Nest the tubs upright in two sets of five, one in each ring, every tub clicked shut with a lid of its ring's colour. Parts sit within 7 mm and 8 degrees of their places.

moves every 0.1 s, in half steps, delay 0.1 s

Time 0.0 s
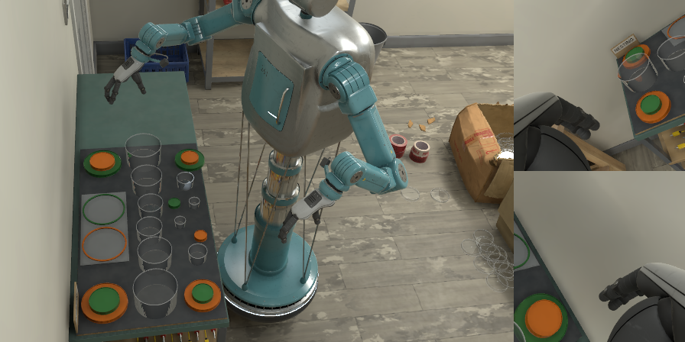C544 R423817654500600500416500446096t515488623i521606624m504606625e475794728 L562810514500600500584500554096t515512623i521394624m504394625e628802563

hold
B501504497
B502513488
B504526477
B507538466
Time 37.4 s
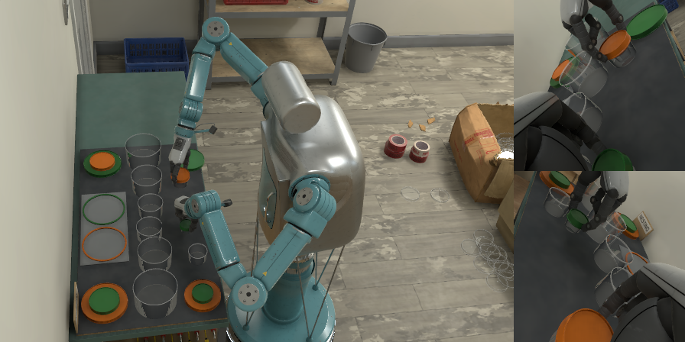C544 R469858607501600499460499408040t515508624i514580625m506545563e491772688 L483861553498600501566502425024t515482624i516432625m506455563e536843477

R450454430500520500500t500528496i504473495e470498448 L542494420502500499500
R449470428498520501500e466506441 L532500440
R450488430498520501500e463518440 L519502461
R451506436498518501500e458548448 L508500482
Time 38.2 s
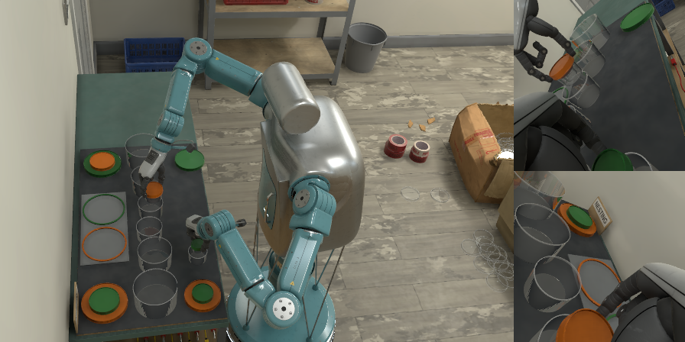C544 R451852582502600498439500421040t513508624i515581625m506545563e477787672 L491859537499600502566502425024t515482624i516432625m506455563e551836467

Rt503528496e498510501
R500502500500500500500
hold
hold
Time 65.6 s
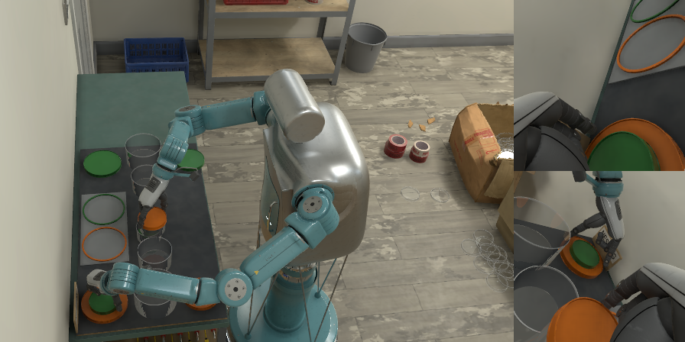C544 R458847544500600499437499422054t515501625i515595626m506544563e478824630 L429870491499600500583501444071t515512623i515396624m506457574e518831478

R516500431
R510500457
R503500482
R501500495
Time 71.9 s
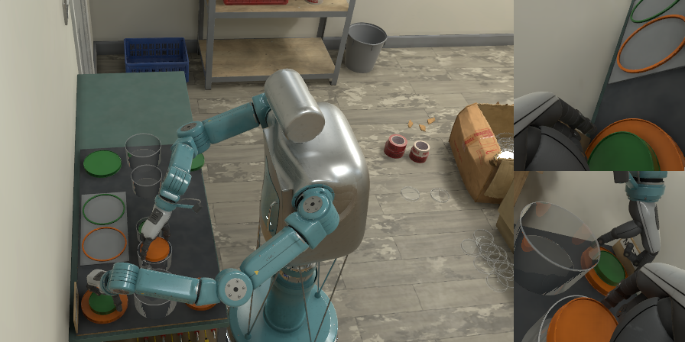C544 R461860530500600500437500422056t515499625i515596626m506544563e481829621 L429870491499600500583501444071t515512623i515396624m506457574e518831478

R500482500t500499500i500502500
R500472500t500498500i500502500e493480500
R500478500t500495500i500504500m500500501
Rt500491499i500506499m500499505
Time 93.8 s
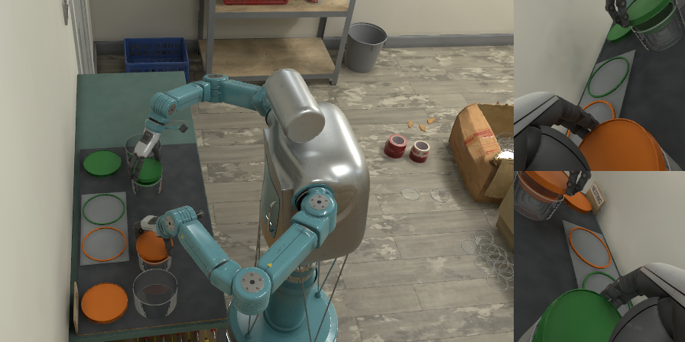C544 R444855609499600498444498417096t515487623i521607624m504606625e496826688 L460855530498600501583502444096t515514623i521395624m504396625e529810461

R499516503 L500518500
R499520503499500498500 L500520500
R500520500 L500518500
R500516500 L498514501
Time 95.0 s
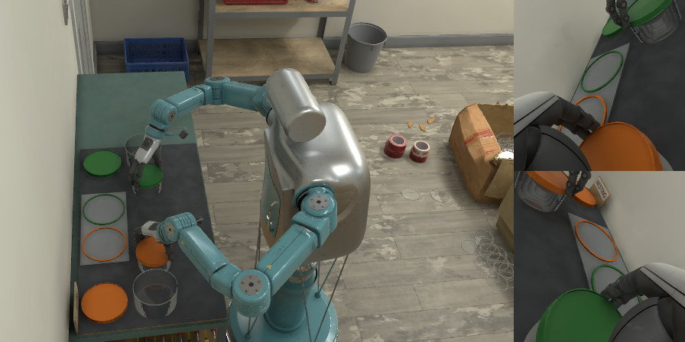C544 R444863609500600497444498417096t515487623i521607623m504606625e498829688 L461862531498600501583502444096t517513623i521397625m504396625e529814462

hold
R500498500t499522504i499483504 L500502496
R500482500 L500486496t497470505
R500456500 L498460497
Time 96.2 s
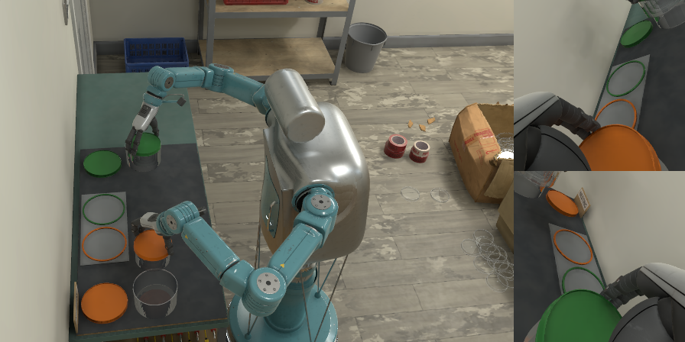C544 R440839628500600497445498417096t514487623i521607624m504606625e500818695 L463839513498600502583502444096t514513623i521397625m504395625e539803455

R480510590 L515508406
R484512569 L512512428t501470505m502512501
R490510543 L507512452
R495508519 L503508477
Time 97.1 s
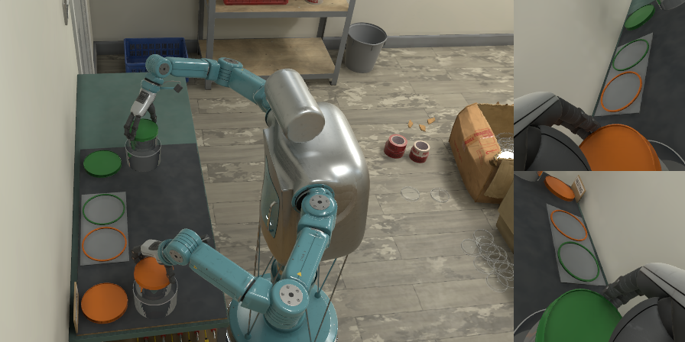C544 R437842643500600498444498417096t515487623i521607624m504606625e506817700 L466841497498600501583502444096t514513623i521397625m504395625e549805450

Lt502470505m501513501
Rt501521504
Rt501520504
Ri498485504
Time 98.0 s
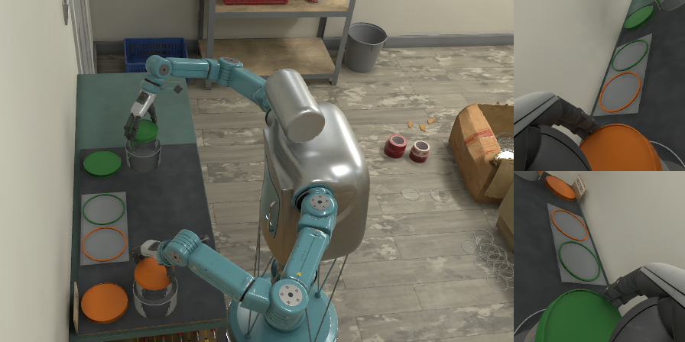C544 R437844643500600497444498417096t515487622i521607624m504605625e506816700 L466843497500600503583502444096t516513623i521397625m504396625e549806451

R500546500 L500548500
R500552500 L500554500e502510499
R500550500 L500552500
R500538500 L500540500
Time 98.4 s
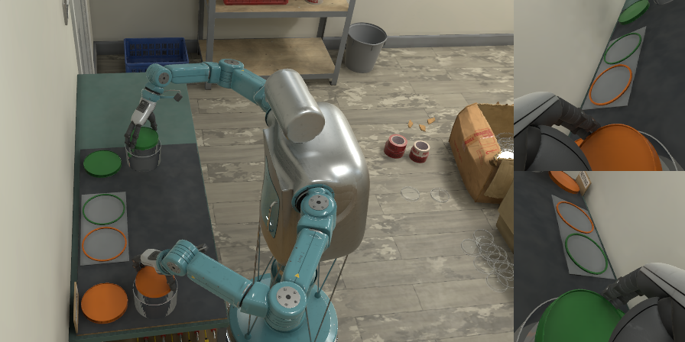C544 R437854643500600498444498417096t515487622i521607624m504605625e508819701 L466853497501600504583501444096t516513623i521397625m504396626e549808450

R501526502 L500528500
L500514500
R500504500
hold
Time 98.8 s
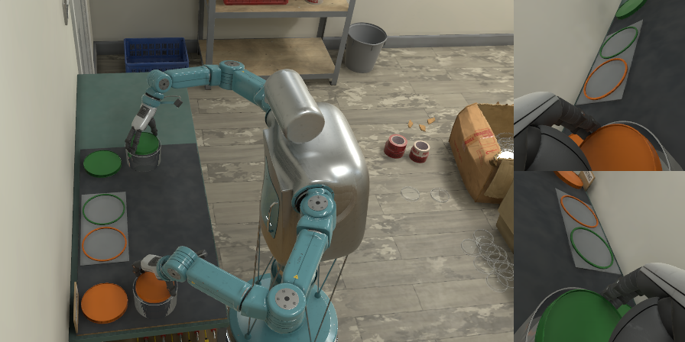C544 R437857643500600498444498417096t515487622i521607624m504605625e509820701 L466857498501600504583501444096t516513623i521397625m504396625e549809451

hold
R500500500
Rt500510503i499493503m500497501 Lt500485504i499509502m501506501
R500498500t501500500i500499500m500500501 L502498499t500501500i500501500m500501500
Rt500499500i500501500m500501500 Li500499500m500499500
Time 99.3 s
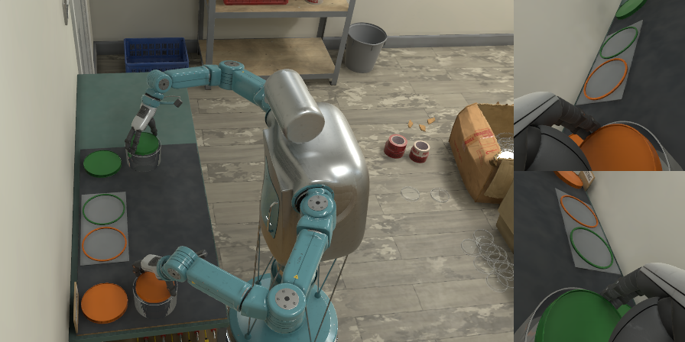C544 R437857643500600498444498417096t515485622i521607624m504606625e508820701 L466857497501600504583501444096t516514622i521397625m504395626e549809450

R500496500i500505498m500502499 L500496500t500501500i500498500m500498500
R500492500t499500500i500504498m500503499 L498492501t500501500i500498499m500497499
R500488500t500497498i500506496m500505497 L500486500t500504498i500495497m500495497
R500488500t500492495i500509494m500509494 L500488500t500508495i500487493m500490494
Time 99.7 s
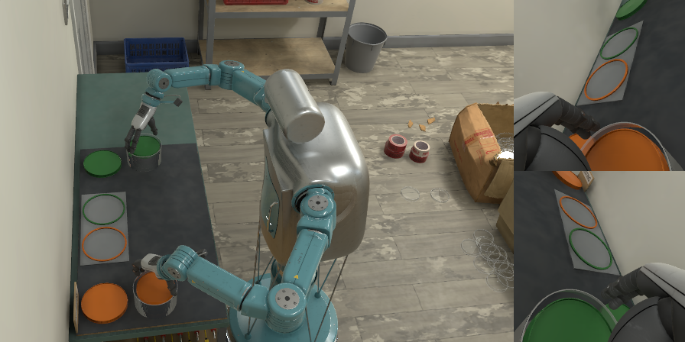C544 R437856643500600497444498417096t515484622i521610622m504608625e508820701 L466856497501600504583501444096t516516622i521396625m504393625e549809450

Rm500508495 Lt500507495i500487493
Ri500504497 L500498500
Rt500499499i500499500 Lt499502499i500492495
Ri500498501
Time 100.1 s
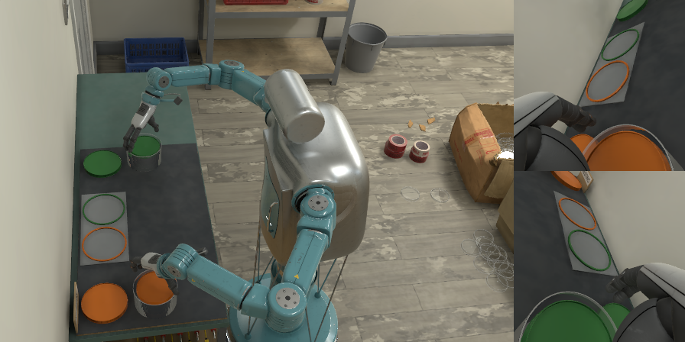C544 R437855643500600498444498417096t515477617i521617617m504617619e508820701 L466855497501600504583501444096t515523618i521387621m504384619e549809450

L497498499t500501499i500495496m500498499
L489492497t497506496i500492493m500492494
L477482497t499510492i501487489m500490492
L457474493m500491492
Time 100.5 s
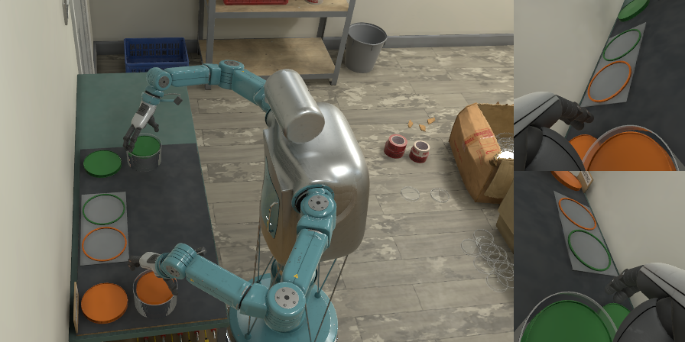C544 R437855643500600498444498417096t515478617i521616618m504617619e508820701 L464854497501600504583501444096t514527615i521381617m504379616e549809451

L436474489498500501500t502505495i500494494
L420492486t502502498
L413514486497500502500
L410540485e429512545
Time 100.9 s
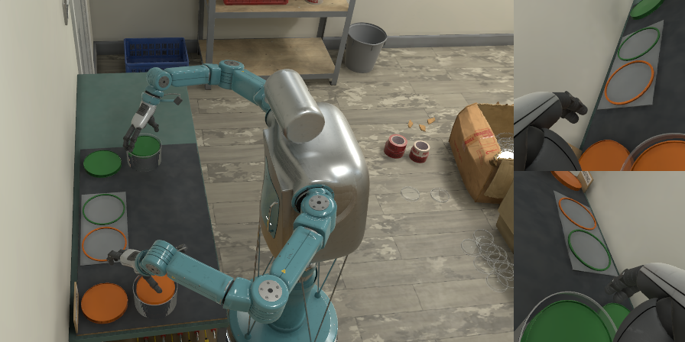C544 R437855643500600498444498417096t515478617i521616618m504617619e508820701 L448851494501600503583501444096t515534609i521373609m504372610e535809457

L413556486497500502500t500500499
L423566487
L438570489497498502500
L459568493
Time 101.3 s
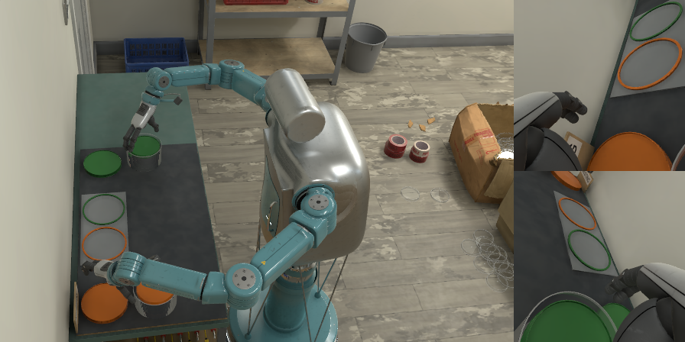C544 R436855643500600498444498417096t515478617i521616618m504617619e508819701 L432864492501600502583500444096t515534608i521372609m504372610e521814469

L479562496
L492548498
L497530499
L500514500
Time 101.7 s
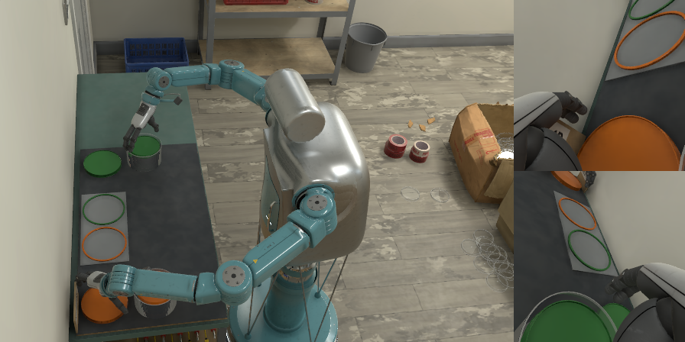C544 R436855643500600498444498417096t515478617i521616618m504617619e508819701 L429874491500600501583500445096t515534608i521372609m504372610e518819473

hold
hold
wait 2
R519500526t498495497i500506496m500506496 L500516500t500496505i500505505m500505505
R539502551t497489492i500512491m500510492 L501528502t500490508i500511509m500511509
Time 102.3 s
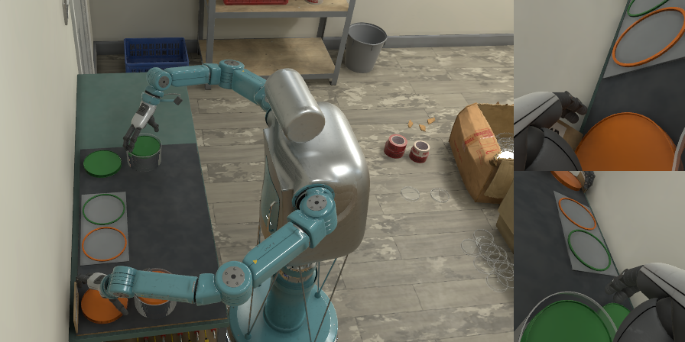C544 R437855643500600497445498417096t515477617i521616618m504617619e510819702 L429874491500600501583501445096t515534608i521373609m504372610e519820473

R549510564t499490492m500510492 L502524503t500489508i500513509m500512509
R544520560500500500500t502494494 Lt500491506i500510507m500512508
R526534538t502498497 Lt500501501i500501501m500505504
R510542513 Lt500502498i500505502m500500499
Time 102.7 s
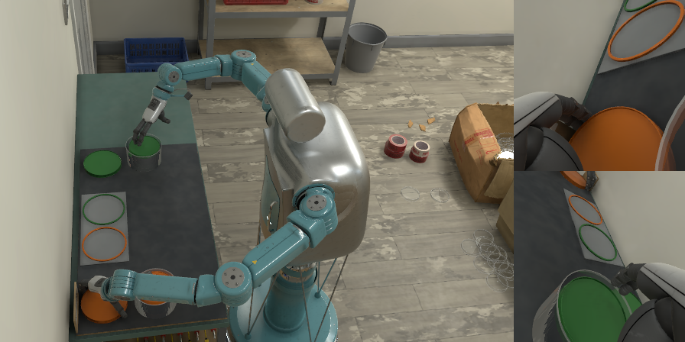C544 R446858656499600498444498417096t515466609i521627609m504628611e522811710 L429878492499600501583501445096t515527615i521382618m504383620e518821473

R500534500 Lt500493502i500510503m500503499
R497520499 Lt500483507i500515505m500506500
R496510500 Lt500480508i500515505m500507501
R492506502 L500500500t500481508i499519507m500510503
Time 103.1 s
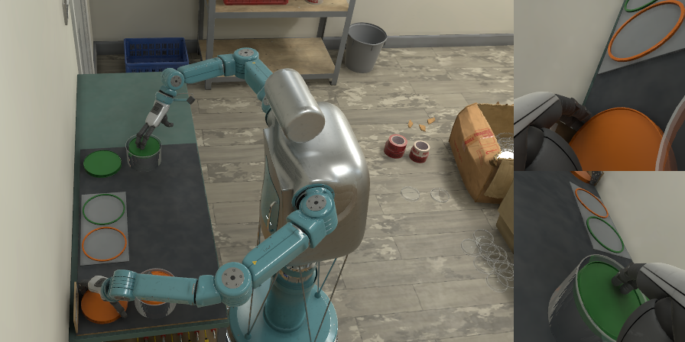C544 R446863656499600497444497417096t515466608i521628609m504629610e522812710 L429878492499600501583501445096t516526615i521384618m504384619e519821473

R489506502 L498490501t500479508
R492502502 L498474501
R497490502 L499448498m501510503e502470487
R496476500 L502426499e500460484
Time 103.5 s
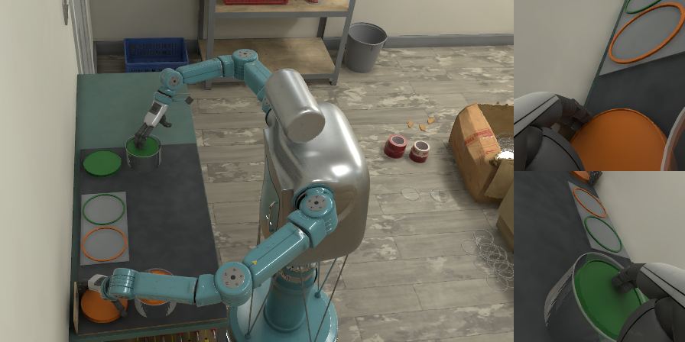C544 R445863657499600497445497417096t515466608i521628609m505629609e521813709 L429874492500600501583501445096t516525616i521384619m503385620e519818472

R487472494 L505418501e506458483
R476476486 L515420503
R455482475 L539434503
R436484465 L565450509
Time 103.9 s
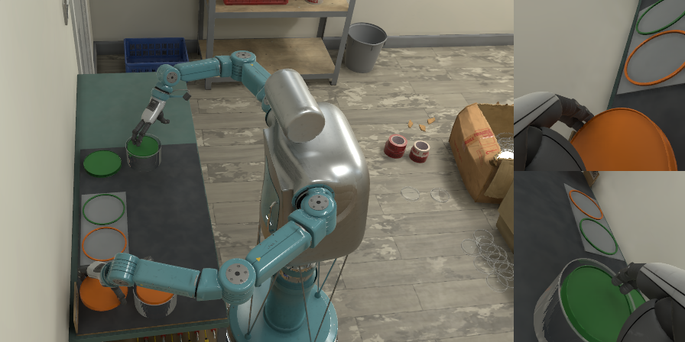C544 R441858655500600498444498417096t515466608i521628609m504628610e515817706 L432858492499600500583501445096t516525616i521384618m504385620e523810467

R422490457503500501500 L589472511
R416498454e420522433 L605488513
R415506452 L607498514
R413512453 L600502514
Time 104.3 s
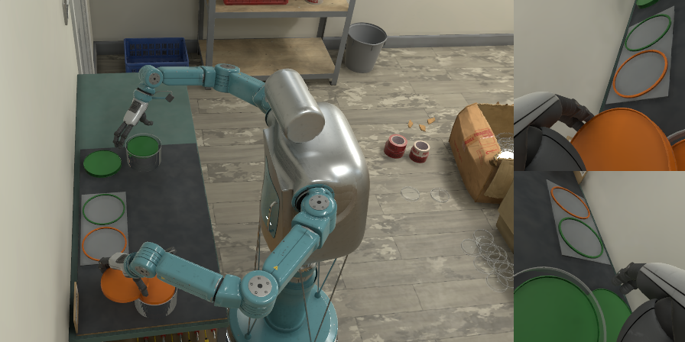C544 R424857646500600498445499417096t515466608i521628609m504628610e498822692 L451853494499600500583501445096t516525617i522384618m504385620e540809455

R413532453 L576502512e561490474
R417552456 L550502506t498481506i499520506
R430564462504502502500 L523500503
R445566472 L508502502
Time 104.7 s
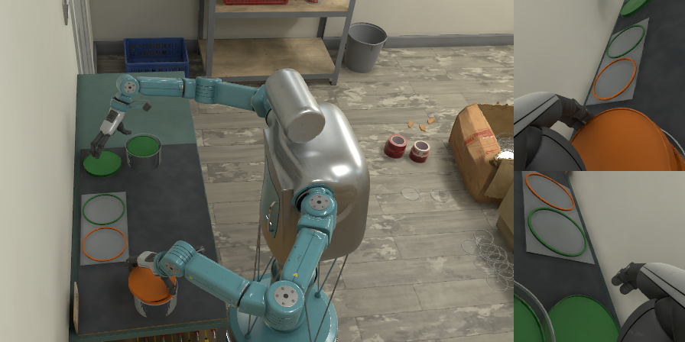C544 R407865637501600498445499417096t515466608i521628609m504628610e485824673 L465853496499600500583501445096t516525617i522384618m504384620e549807451

R466552485
R486536496
R497520502 L500500500500502500500
hold
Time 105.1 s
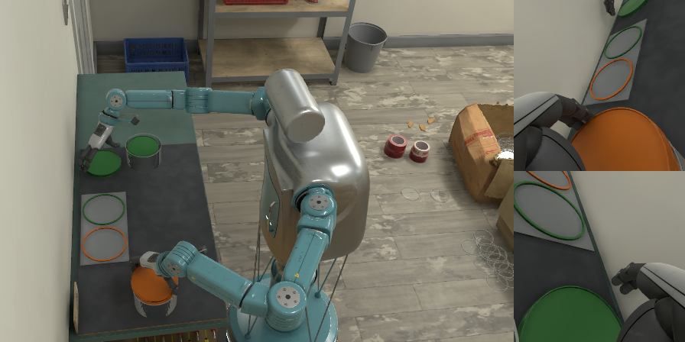C544 R401874634500600500444500417096t515466608i521628609m504628610e482825666 L465853496500600501583501445096t515524617i522384618m504384620e549807451

hold
R500500500
hold
L500504500
L500512500501500502500
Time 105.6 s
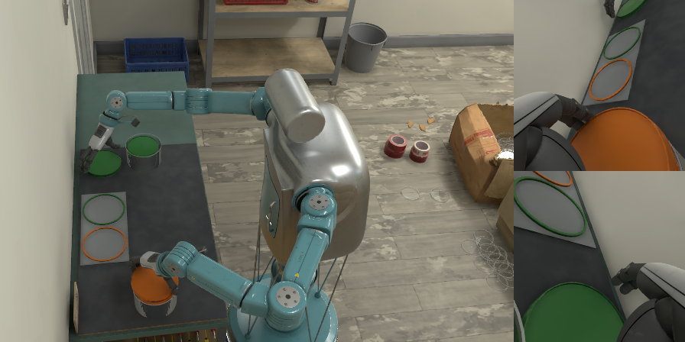C544 R401874634500600500444500417096t515466608i521628609m504628610e482825666 L465853496500600501583501444096t515524617i522384618m504384620e549808451

L501520502t499482506i498521507m501511502
L503524501
L502522499
L499516498
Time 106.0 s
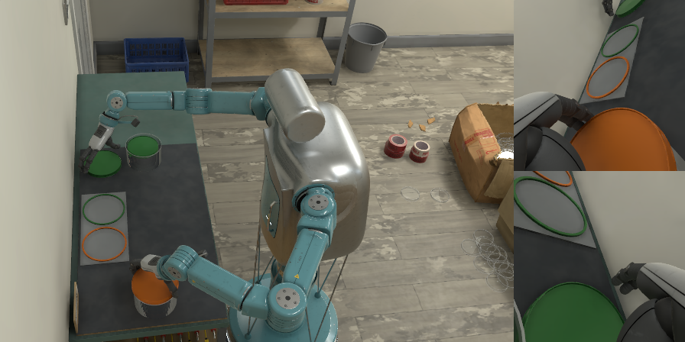C544 R401874634500600500444500417096t515466608i521628609m504628610e482825666 L465858496499600501583501444096t515524617i522383618m504384620e550809450

L499512498
L500514500
L500516500
L500516500
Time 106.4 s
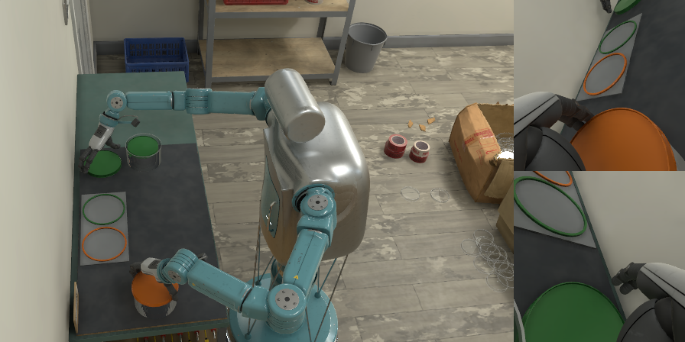C544 R401874634500600500444500417096t515466608i521628609m504628610e482825666 L465860496499600501583502444096t515524617i522383618m504384620e550810451

L500512500
hold
L500510500
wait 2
R501516497t500503504i500494505m500494505 L492498509
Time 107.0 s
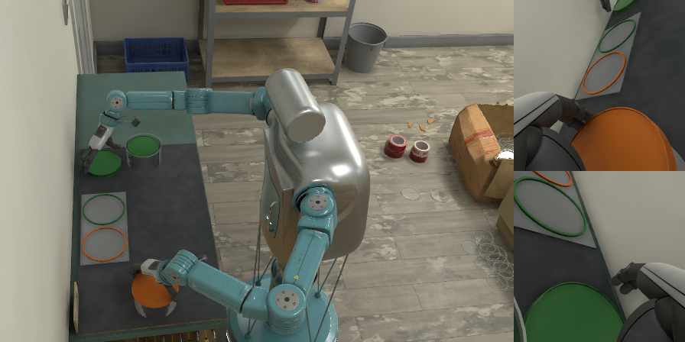C544 R401874634500600500444500417096t515466608i521628609m504628610e482825666 L465861496499600501583502444096t516524617i521383618m504384620e550810451

R501528497t500510508i500488509m500489509 L480486521
R501524497t500511508i500487509m500488509 L461472541
Rt500509506i500489508m500488508 L447460556
Rt500501502i501500500m500494504 L437468567
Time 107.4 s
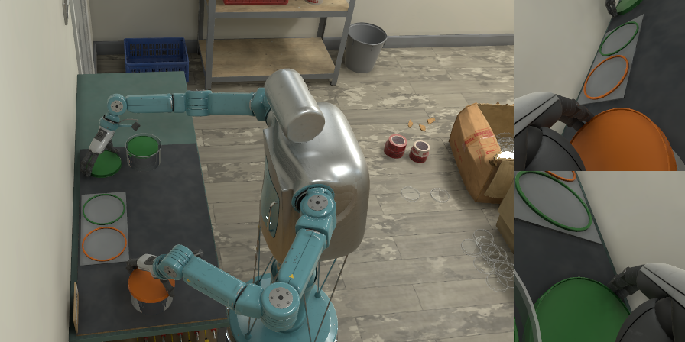C544 R401878633499600500444500417096t515472614i521618617m504618619e483827665 L460857502499600501583501444096t516524617i521384618m504384620e541810454

Rt500497498i500495502m500498500 L430484571e419492544
Rt500500499i500493502m500498499 L431496572
R501506502t500504502i500492504m500496501 L431498572
Rt500506503i500495503 L431498572499498503500
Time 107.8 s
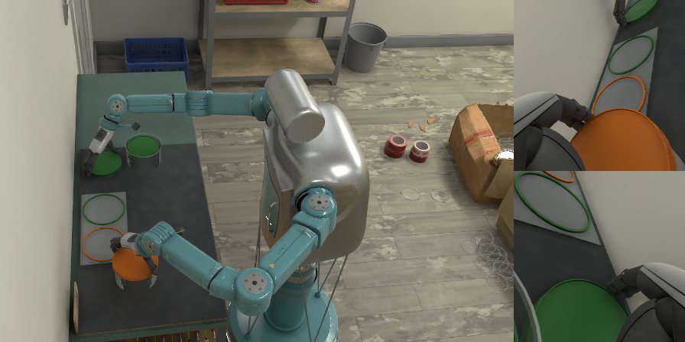C544 R401878633499600499444499417096t515470613i521616618m504616620e483827666 L447855515499600501583501444096t516524617i521384618m504384620e528809462

R501502502t500504502 L431498572
R501490502t499501500i499493503 L431500572t499483506i498522507m502511502
R500474500t499501500i499491503m500495501 L430500571
R500448500t499502501i499491504 L433504569
